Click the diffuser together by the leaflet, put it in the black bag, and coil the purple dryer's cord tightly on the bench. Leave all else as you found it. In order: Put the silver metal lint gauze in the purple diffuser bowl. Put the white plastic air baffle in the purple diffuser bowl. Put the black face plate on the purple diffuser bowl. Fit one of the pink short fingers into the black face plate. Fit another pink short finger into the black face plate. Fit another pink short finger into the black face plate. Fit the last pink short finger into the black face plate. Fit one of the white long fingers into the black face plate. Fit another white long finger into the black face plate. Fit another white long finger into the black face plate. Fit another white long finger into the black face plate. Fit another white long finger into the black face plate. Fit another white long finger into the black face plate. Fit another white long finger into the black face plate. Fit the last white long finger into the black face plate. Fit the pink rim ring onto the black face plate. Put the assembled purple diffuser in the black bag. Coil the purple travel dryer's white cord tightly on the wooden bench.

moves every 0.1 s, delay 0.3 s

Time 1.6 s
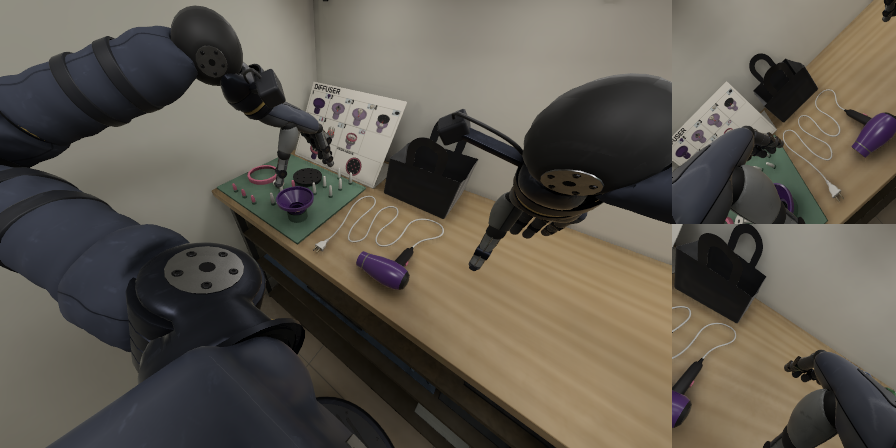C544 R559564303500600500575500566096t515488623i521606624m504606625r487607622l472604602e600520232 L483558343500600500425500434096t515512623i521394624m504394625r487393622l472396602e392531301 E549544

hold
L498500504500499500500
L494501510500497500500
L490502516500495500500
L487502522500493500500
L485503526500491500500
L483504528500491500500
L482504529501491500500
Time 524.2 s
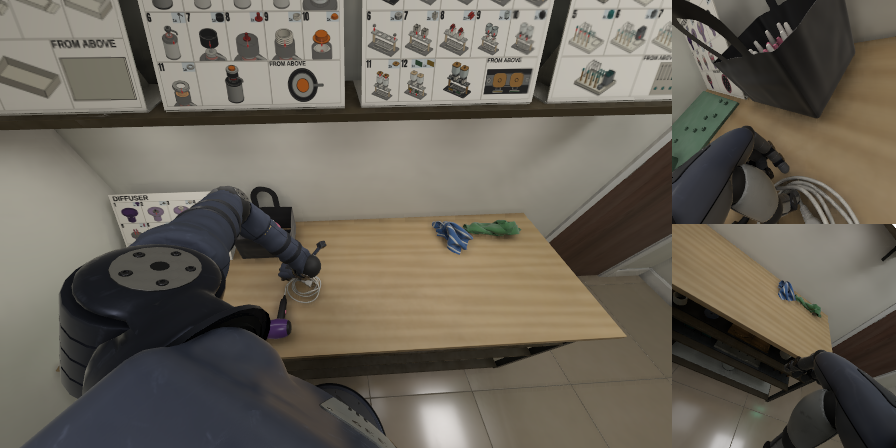C549 R635640207500600500512500599096t515488623i521606624m504606625r487607622l472604602e616517165 L458703356503600504588500452012t515472624i515435626m506456574r490460566l479461560e438588336 E537549

L500489500e498491503
L500488501
L501488500
L501488499
L500488500
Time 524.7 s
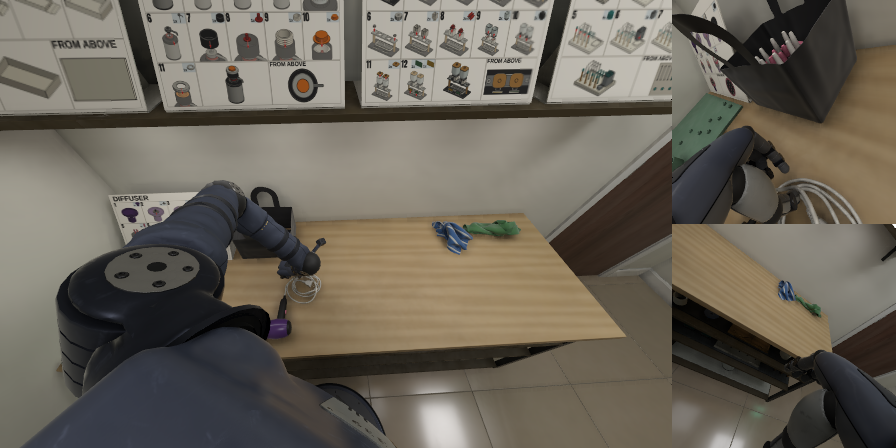C549 R635640207500600500512500599096t515488623i521606624m504606625r487607622l472604602e616518165 L458698356503600505588500452012t515472624i515435626m506456574r490460566l479461560e436585337 E537549

L499490501
hold
L500499500
hold
hold
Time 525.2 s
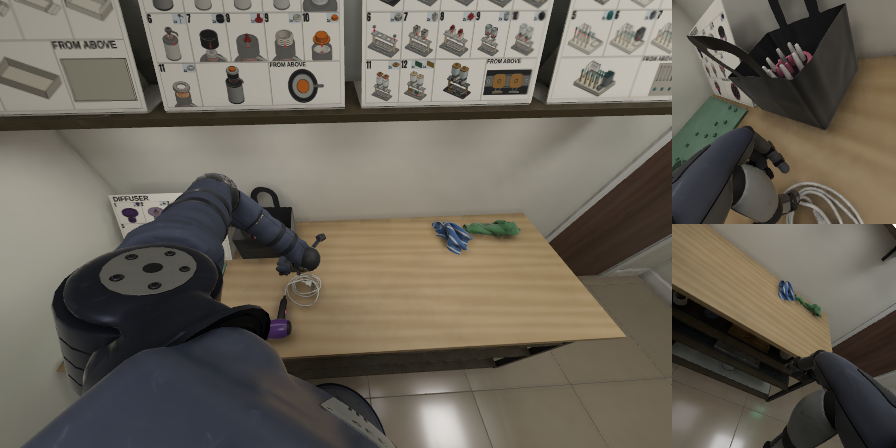C549 R635640207500600500512500599096t515488623i521606624m504606625r487607622l472604602e616518165 L458692356503600505588500452012t515472624i515435626m506456574r490460566l479461560e433581338 E537549

L502500497500499500500t500495500i500506500
L504500495499499501500
L505501492498499502500t500495500i500506500
L507502490497498502500t500496500i501505500
L509503488496498501500t500496500
L509503487496498502500t500496500
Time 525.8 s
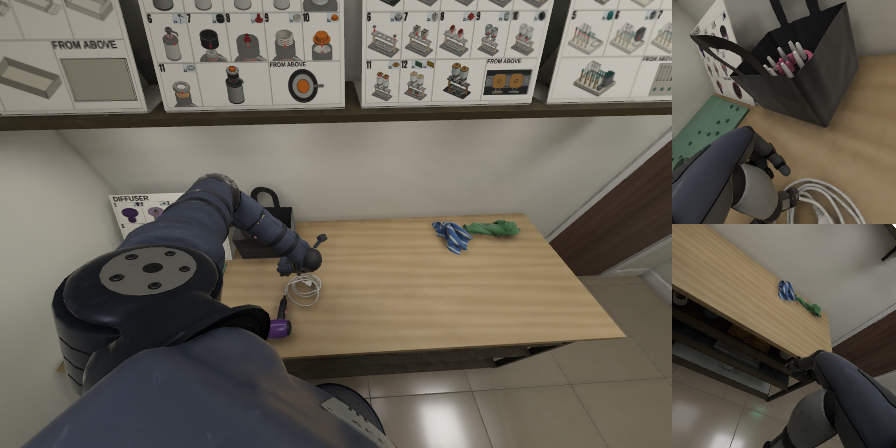C549 R635640207500600500512500599096t515488623i521606624m504606625r487607622l472604602e616518165 L459692354502600504588500453006t515468624i515440626m506456574r490460566l479461560e434581338 E537549

L509506487496498502500t501495499i501507498l500500499
L508508489497498502500t500498500i500501500l500499500
L507510491497498501500l500499500
L506512492498498501500
L504512494498499501500
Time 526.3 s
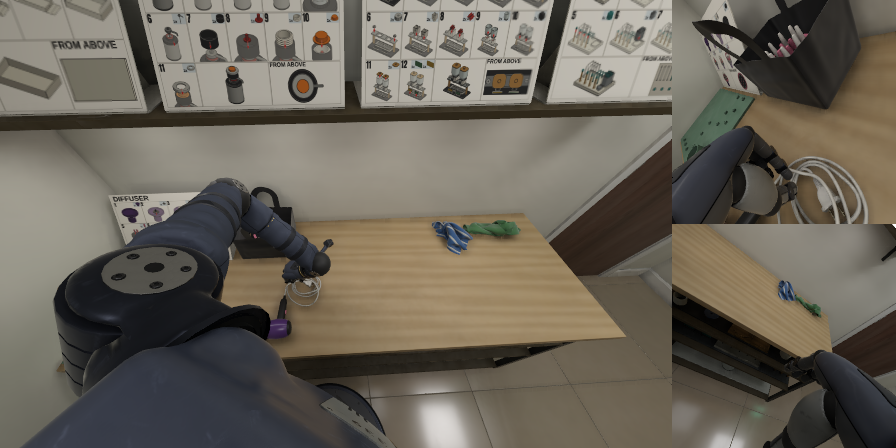C549 R635640207500600500512500599096t515488623i521606624m504606625r487607622l472604602e616518165 L464695348498600497590500457000t515462624i517447625m506456574r490460566l479461559e438584338 E537549

L502512496l500501500
L501511498
L500508500
L500504501
hold
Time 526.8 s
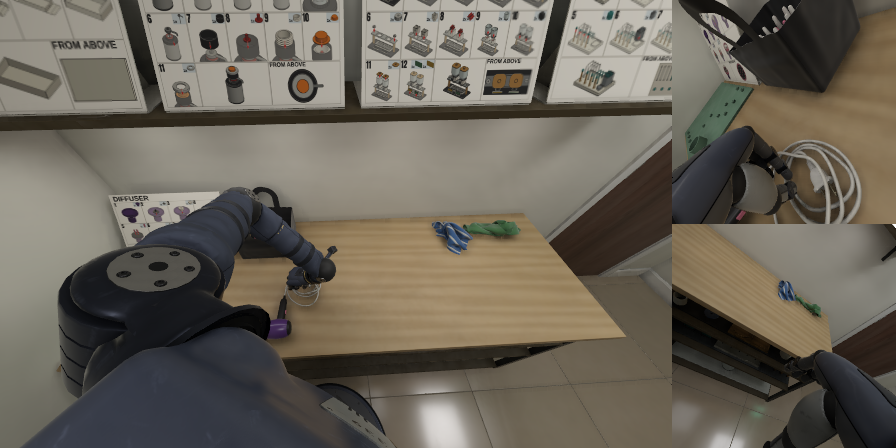C549 R635640207500600500512500599096t515488623i521606624m504606625r487607622l472604602e616518165 L466701344497600493591500458000t515462624i516445626m506456574r490460566l479461560e444589336 E537549

L500500500
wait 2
L500503500
L500505500
L500506499
L500505500
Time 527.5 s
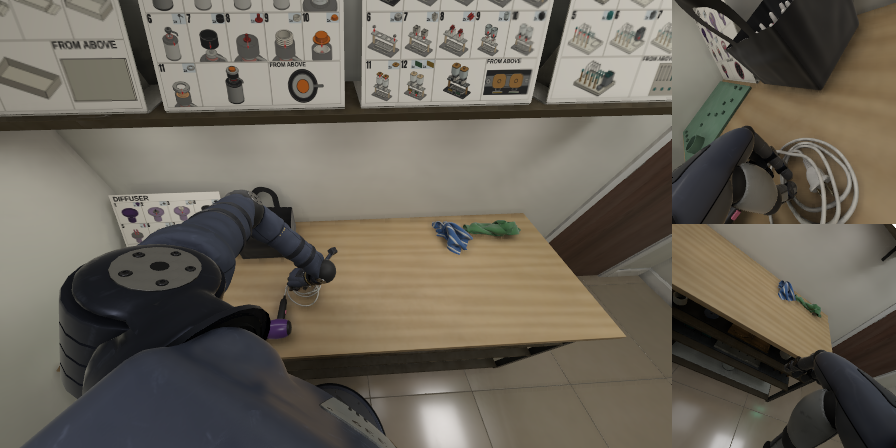C549 R635640207500600500512500599096t515488623i521606624m504606625r487607622l472604602e616518165 L466703344497600494591500458000t515462624i516445626m506456574r490460566l479461560e445590336 E537549

L500504500
L500503500
L500503500
L500502500
L500502499
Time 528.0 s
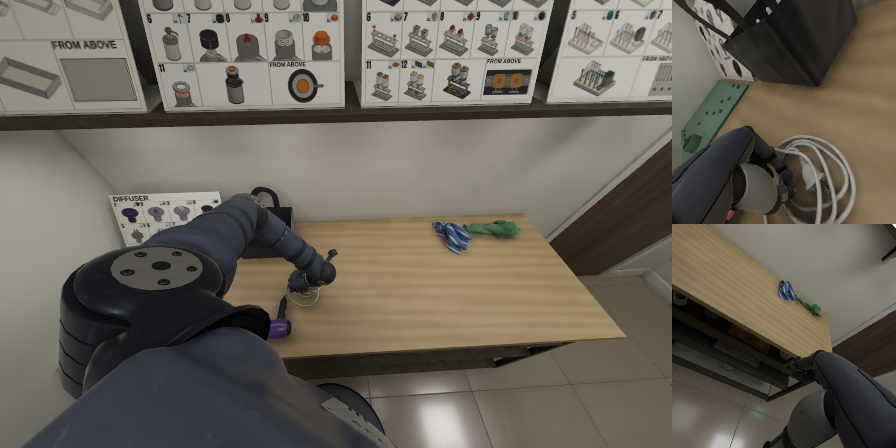C549 R635640207500600500512500599096t515488623i521606624m504606625r487607622l472604602e616518165 L466706344497600493591500459000t515462624i516445626m506456574r490460566l479461560e446592335 E537549

L499502499
L499502500
hold
L500500500i500499500
Li500498500
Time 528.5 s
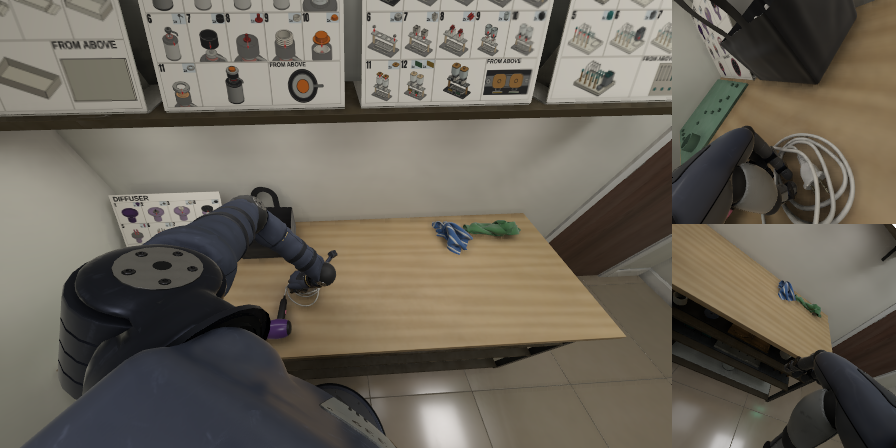C549 R635640207500600500512500599096t515488623i521606624m504606625r487607622l472604602e616518165 L466707344497600494591500458000t515462624i516445626m506456574r490460566l479461560e447593335 E537549

hold
hold
Li499499500
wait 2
L500500498
L500500496
L500501495
L500501494i500501500
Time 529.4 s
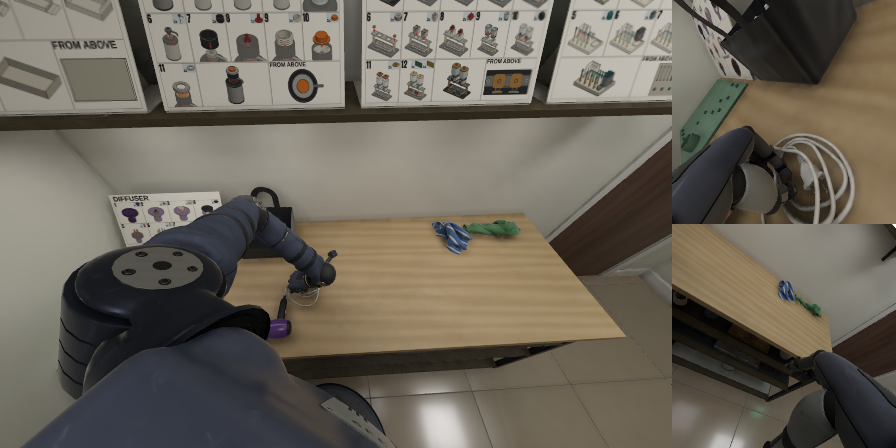C549 R635640207500600500512500599096t515488623i521606624m504606625r487607622l472604602e616518165 L466707344497600494591500458000t515462624i516444625m506456574r490460566l479461560e447593335 E537549

L500501492
L500501492
L499501493
L498500493
L496500493i500499500
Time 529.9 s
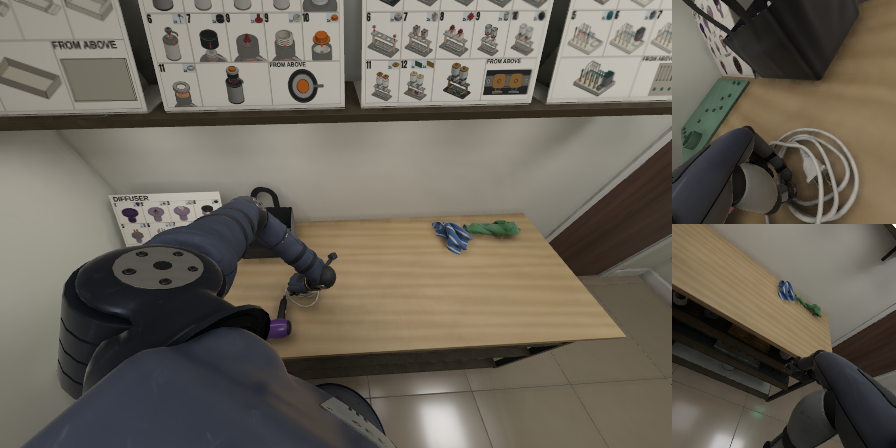C549 R635640207500600500512500599096t515488623i521606624m504606625r487607622l472604602e616518165 L466707341497600494591500459000t515462624i516444625m506456574r490460566l479461560e446594334 E537549

L495501494
L495501494
L494501495
L494501497
L493500499
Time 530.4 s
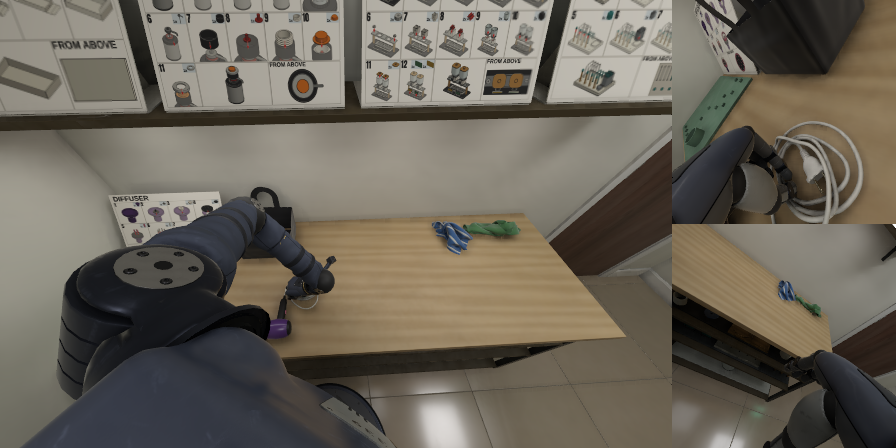C549 R635640207500600500512500599096t515488623i521606624m504606625r487607622l472604602e616518165 L465707338497600494591500458000t515462624i516445625m506456574r490460566l479461560e445594334 E537549

L493501499t499500500
L494501500
L494501501
L495500501
hold
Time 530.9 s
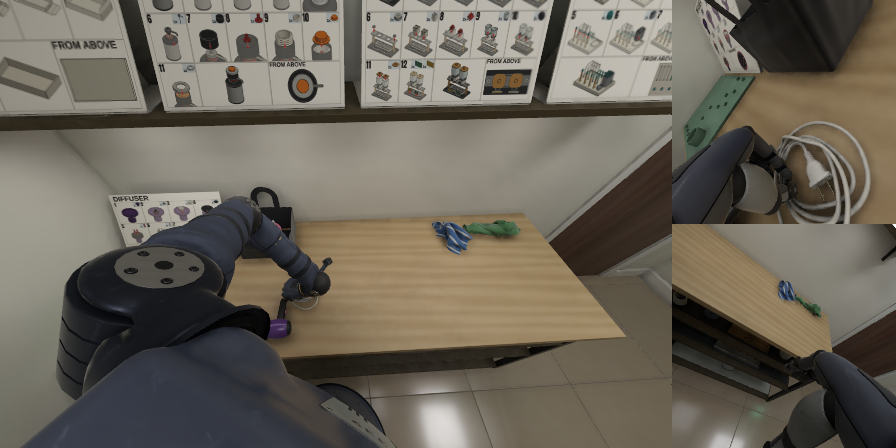C549 R635640207500600500512500599096t515488623i521606624m504606625r487607622l472604602e616518165 L462707336497600494591500459000t515462624i516444625m506456574r490460566l479461560e443593334 E537549

hold
hold
L502500502
L503499503
L504498504
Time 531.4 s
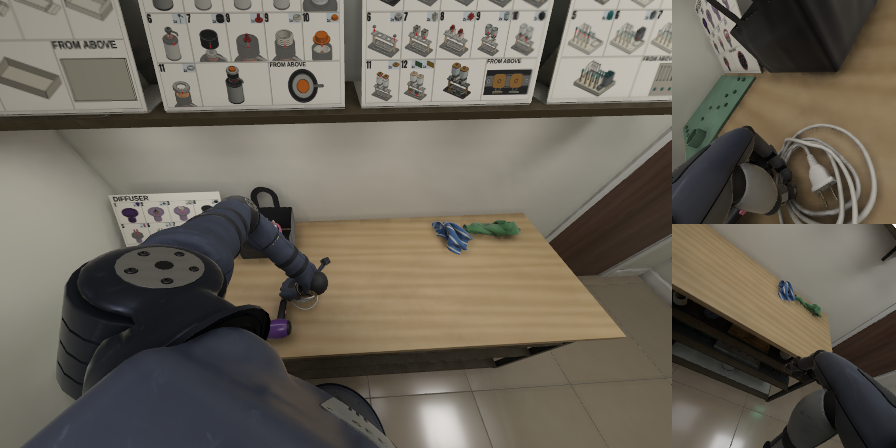C549 R635640207500600500512500599096t515488623i521606624m504606625r487607622l472604602e616518165 L460707337497600493591500458000t515463625i516444625m506456574r490460566l479461560e442593334 E537549

L504497505
L504495504
L502492502
L500488501
L499485501
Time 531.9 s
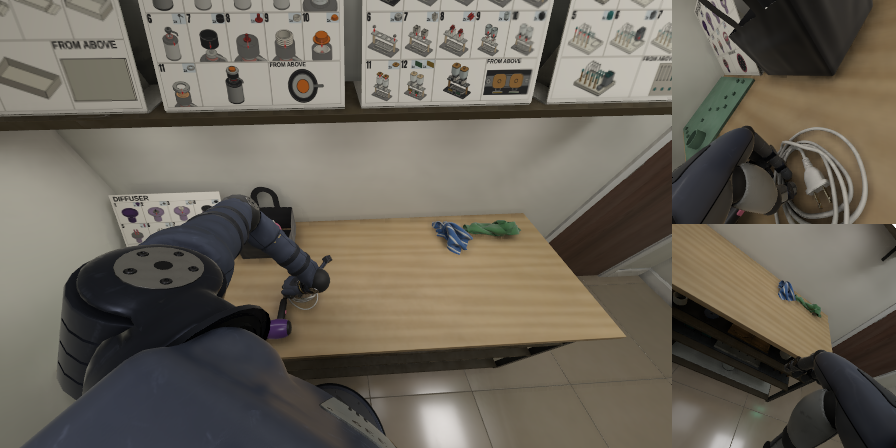C549 R635640207500600500512500599096t515488623i521606624m504606625r487607622l472604602e616518165 L462706338497600493591500458000t515463625i516444625m506456574r490460566l479461560e443593334 E537549

L500484500
L501483500
L500484500
L500487500
L500492500
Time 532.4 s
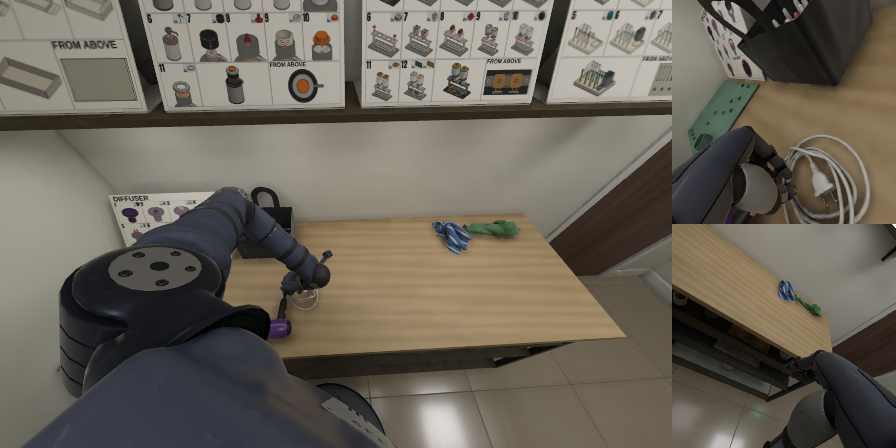C549 R635640207500600500512500599096t515488623i521606624m504606625r487607622l472604602e616518165 L462699339497600494591500458000t515463625i516444625m506456574r490460566l479461560e440588336 E537549

hold
hold
hold
L500494500t500508500i499491500
L500487500t501517500i499483500
L502481499500499500500t500524500i499476500
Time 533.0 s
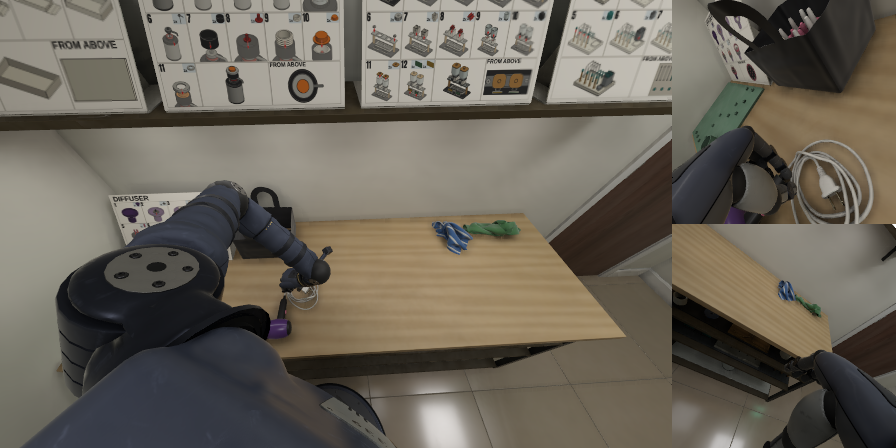C549 R635640207500600500512500599096t515488623i521606624m504606625r487607622l472604602e616518165 L462694339497600494591500459000t515463625i516444625m506456574r490460566l479461560e437585337 E537549

L505477498500498500500t500527500i499474500
L508474496500496500500t500526500i500474500
L513473494501494500500t500526498i500478499
L519474491501492500500i500486499
L524476489501490500500i500492498
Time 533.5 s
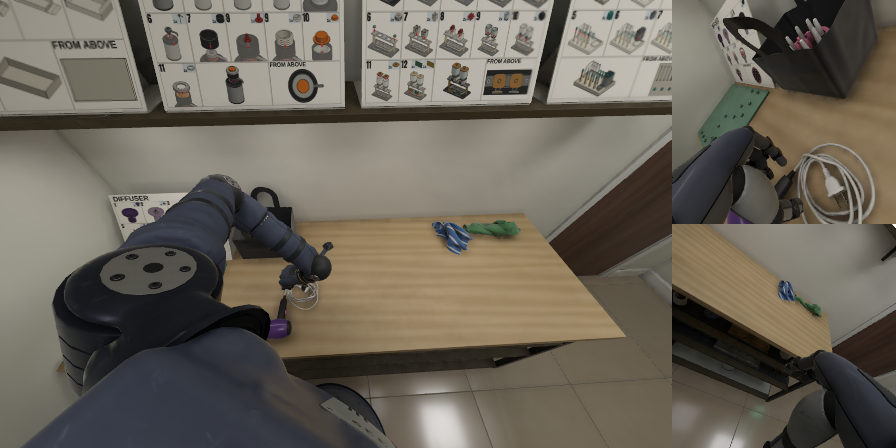C549 R635640207500600500512500599096t515488623i521606624m504606625r487607622l472604602e616518165 L463686338497600494592500460033t515486625i515419626m506456574r490460566l479461560e435581338 E537549

L530478487501488500500
L534481485501486500500e525502505
L536484483501484500500e529504504
L538485482501483500500
L538486482501483500500
